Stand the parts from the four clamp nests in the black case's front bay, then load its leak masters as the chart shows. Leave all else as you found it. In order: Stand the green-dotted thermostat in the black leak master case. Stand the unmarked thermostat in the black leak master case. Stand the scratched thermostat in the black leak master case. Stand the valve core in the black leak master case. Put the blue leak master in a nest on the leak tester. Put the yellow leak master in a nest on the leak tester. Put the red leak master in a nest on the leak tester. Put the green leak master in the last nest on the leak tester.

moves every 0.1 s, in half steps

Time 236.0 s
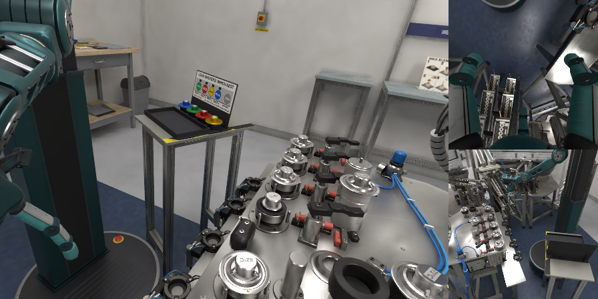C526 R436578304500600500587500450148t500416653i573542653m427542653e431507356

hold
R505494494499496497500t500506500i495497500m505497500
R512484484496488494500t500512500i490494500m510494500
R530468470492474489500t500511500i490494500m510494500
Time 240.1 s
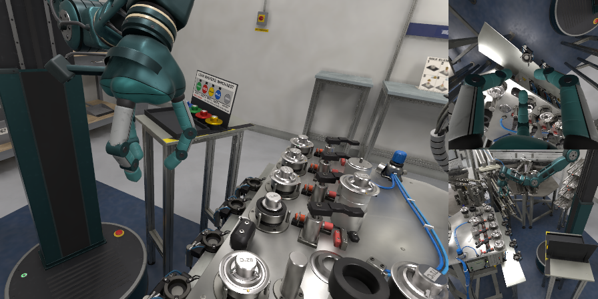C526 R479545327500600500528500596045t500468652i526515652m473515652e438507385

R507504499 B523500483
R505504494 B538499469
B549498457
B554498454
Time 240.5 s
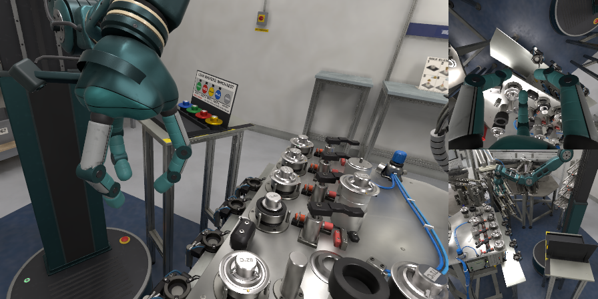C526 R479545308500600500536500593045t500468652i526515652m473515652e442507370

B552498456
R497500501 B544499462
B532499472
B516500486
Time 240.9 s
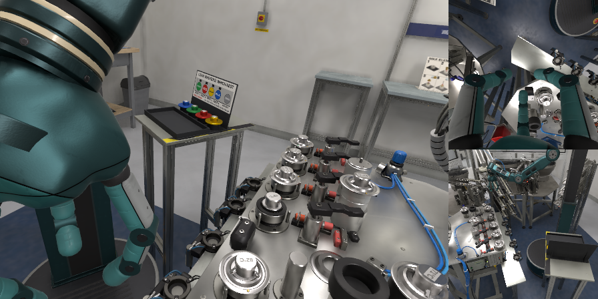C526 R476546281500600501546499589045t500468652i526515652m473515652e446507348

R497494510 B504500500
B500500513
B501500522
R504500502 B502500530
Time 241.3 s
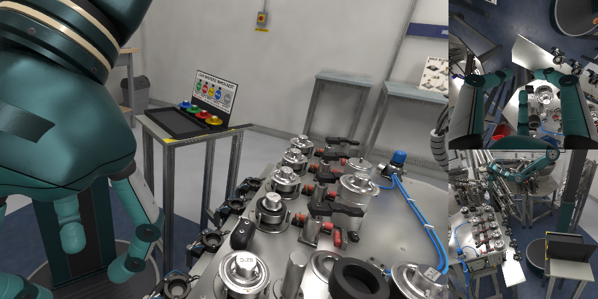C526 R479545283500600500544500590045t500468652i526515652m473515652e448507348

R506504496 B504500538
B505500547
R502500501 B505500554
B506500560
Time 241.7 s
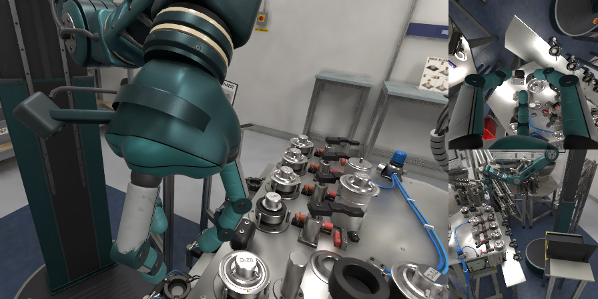C526 R498546294500600500532500595045t500468652i526515652m473515652e458507354

B506500566
R502500501 B507500571
B507501576
B508501579
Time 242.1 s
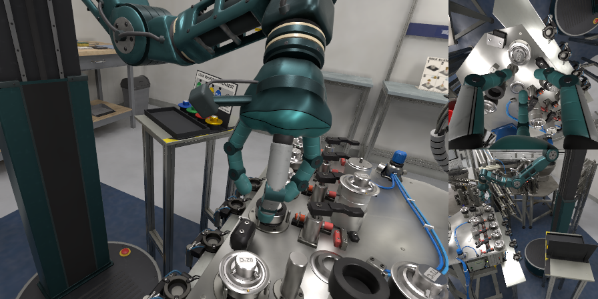C526 R524545316500600500511500599045t500468652i526515652m473515652e472507367

B508501581
R499498502 B508501583
B508501583
B508501582
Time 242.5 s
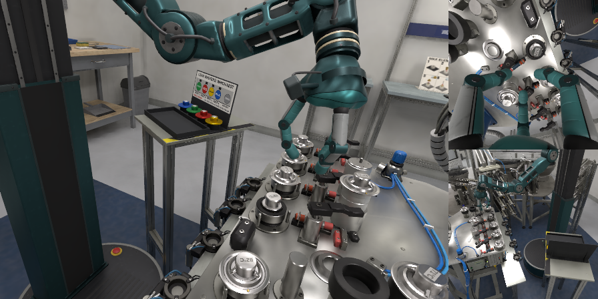C526 R547545348500600500487500599045t500468652i526515652m473515652e485507385

B508501581
R500500500 B508501578
B507501574
B507500569
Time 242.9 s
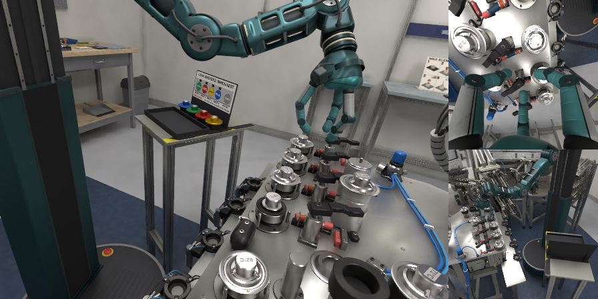C526 R561545383500600500464500593045t500468652i526515652m473515652e492507404

B506500564
B506500558
R499500497 B505500551
B504500543
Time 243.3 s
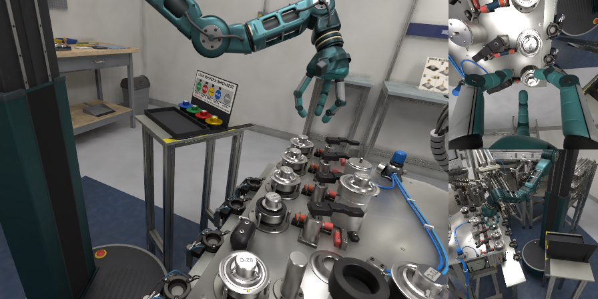C526 R567545411500600500448500585045t500468652i526515652m473515652e495507419

B503500534
B502500526
R499500497 B501500517
R500500496 B501500508
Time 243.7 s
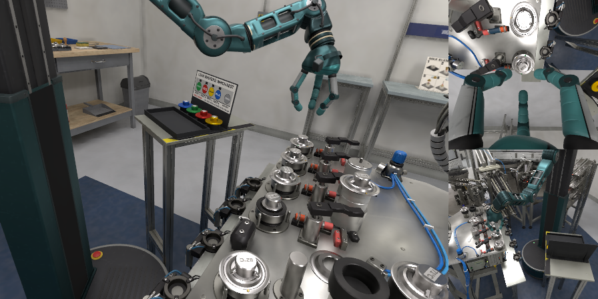C526 R567545424500600500441500581045t500468652i526515652m473515652e495507426

hold
hold
hold
hold
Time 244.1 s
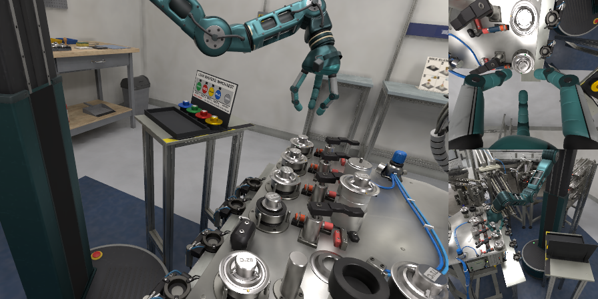C526 R567545424500600500441500581045t500468652i526515652m473515652e495507426

hold
R501518503
R505536504
R504552506500498500500
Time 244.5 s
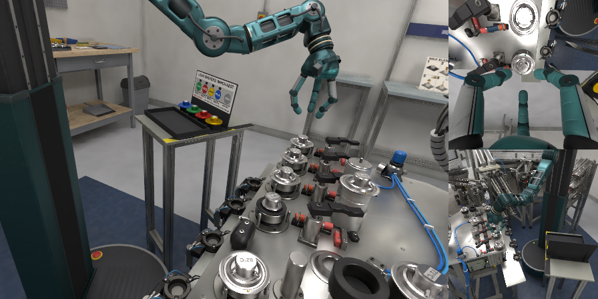C526 R568549424500600500441500581045t500468652i526515652m473515652e495508426

R503556508
R503558508
R504556506
R503552504500498500500
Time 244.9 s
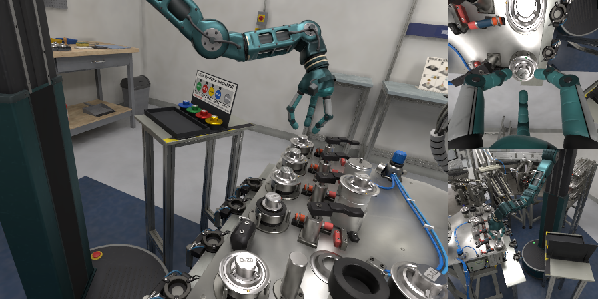C526 R568561426499600500440500580045t500468652i527515652m473515652e493509427

R500542500
R500528500
R500516500
R500506500
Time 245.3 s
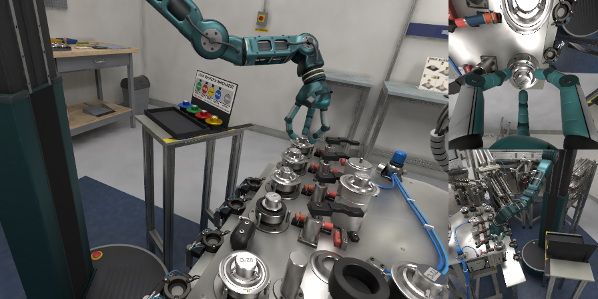C526 R568568426499600500440500580045t500468652i527515652m473515652e493509427

R500502500
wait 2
Rt500503500i498499500m502499500
Rt500508500i493496500m507496500
Rt500512500i490494500m510494500
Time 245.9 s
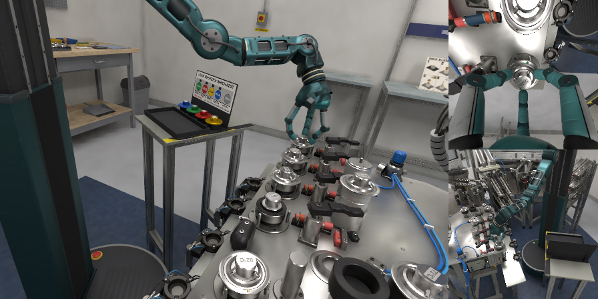C526 R568568426499600500440500580040t500472653i525514652m475514652e493509427

Rt500506500i495497500m505497500
Rt500505498i494496497m506496497
Rt500509496i487493494m512493494
Rt500515493i481489490m519489490
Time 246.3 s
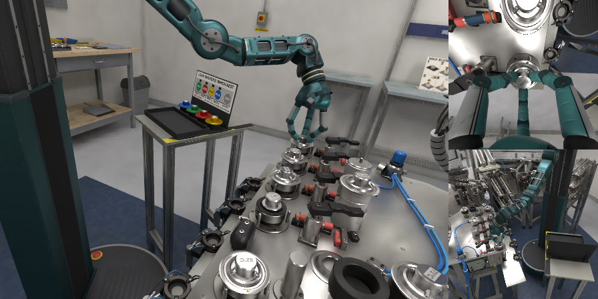C526 R568568426499600500440500580025t500479652i518510652m482510651e493509427

hold
Rm517490491
R500496500
R498490499
R498472499
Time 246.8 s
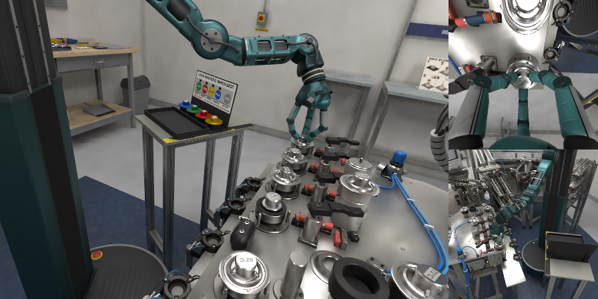C526 R568568426500600500440500580023t500480652i517510651m483510651e493510427

R495456502
R478446514501496498500
R453450528500490500500
R429470541498484499500
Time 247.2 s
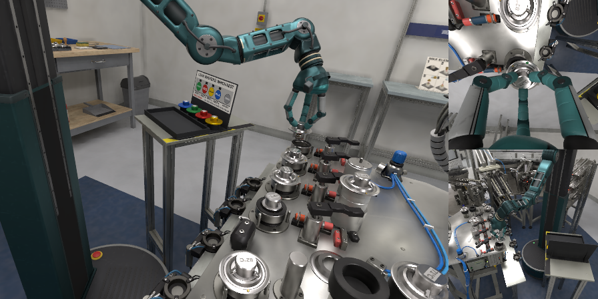C526 R564558429500600500437500578023t500480652i517510651m483510651e489514428

R413490551500480500500
R405502558499480502500
R404506560499480502500
R405508558499480502500
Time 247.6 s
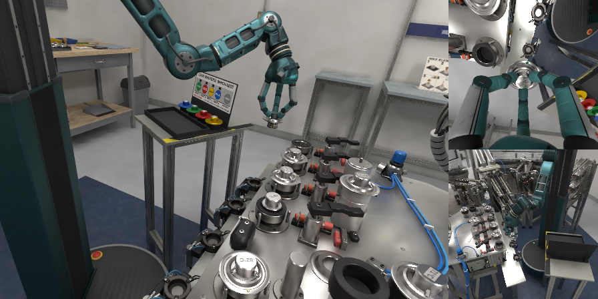C526 R544557440501600500426501568023t500480652i517510651m483510651e474526431

R406510559501478503500
R404510560501478503500
R402510559499478502500
R402510559500480500500
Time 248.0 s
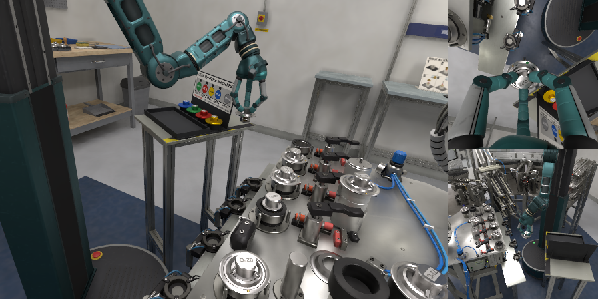C526 R524559453501600499417501555023t500480652i517510651m483510651e459533433

R404510560500480500500
R407510561501478503500
R409512562501478503500
R407516561501478503500
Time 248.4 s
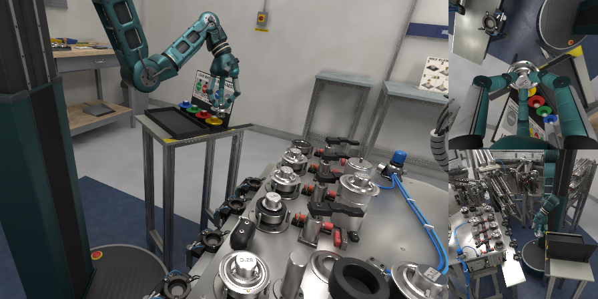C526 R503561466501600500409501541023t500480652i517510651m483510651e447537433

R408518560499478502500
R416526552500480500500
R430536543502484501500
R454552526
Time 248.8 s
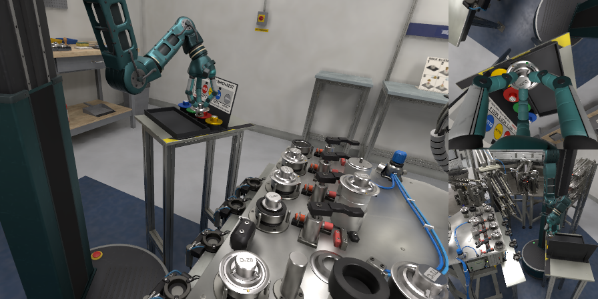C526 R485567477501600499404502528023t500480652i517510651m483510651e438539431

R478564514
R491568505
R497560501
R500538500
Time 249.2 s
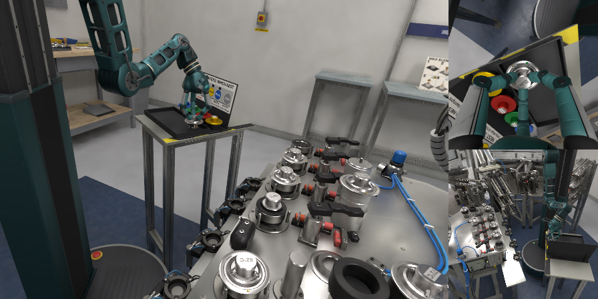C526 R482580479500600500404501527023t500480652i517510651m483510651e435540427

R501516503
R499504502
hold
R500502500
hold
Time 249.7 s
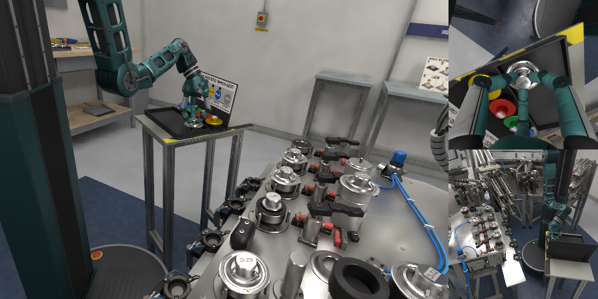C526 R482582479501600500404501527024t500479652i518510652m482510652e435540427

Rt500510496i488492494m512492494
R500500500t500503498i496497498m504497498
Rt500499500i501500500m499500500
R500498500t500499500
R500494500t500498500i501501500m499501500
R501476503t500498500i502501500m498501500
R504454500t500494500i505503500m495503500
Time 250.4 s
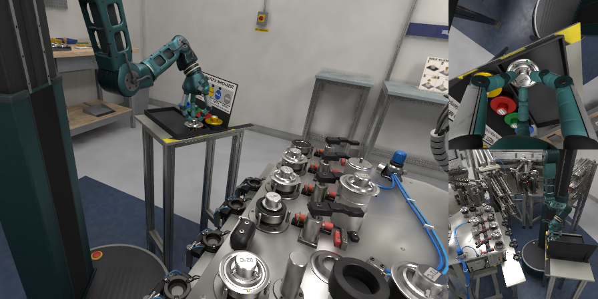C526 R482579479501600500404501527029t500477652i520511652m480512652e435540427

R518442486500504500500t500493500i507504500m493504500
R535444466500512500500
R555458442500518500500t500497501
R569470423500522500500t500498501i502501501m498501501
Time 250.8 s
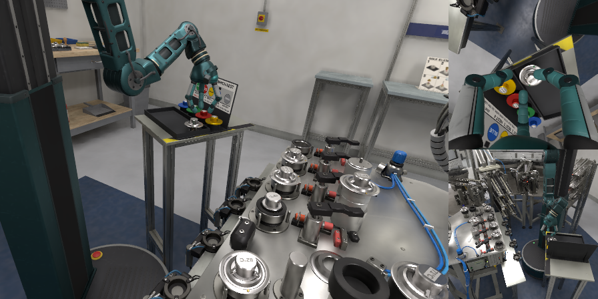C526 R491568470501600501407500536043t500470652i526515652m474515652e438539429

R575476416497524501500
R575476419498524499500
R576478423498524499500
R575482425498524499500
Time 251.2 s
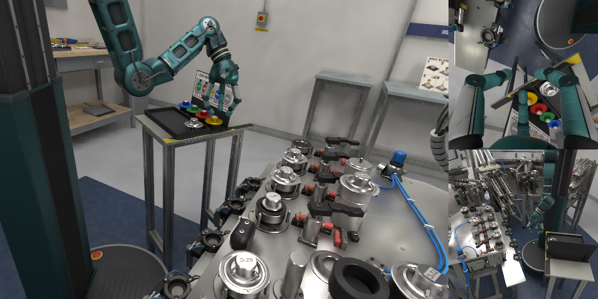C526 R507563453500600500415500552045t500469653i527515653m473516653e445538427

R574484423498524499500
R574484418498524499500
R573486415498526499500
R572488417499526497500
